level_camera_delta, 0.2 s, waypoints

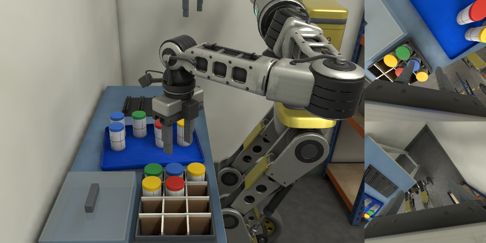R 44 266 1365, 0 100 0, 47 0 88, 110. L -5 416 652, 0 100 -1, 69 1 72, 54. Base. Camera 533, 0 48 87, 100 -1 0

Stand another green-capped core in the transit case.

R500500500500499501500 L500500550501500500500 B500500500
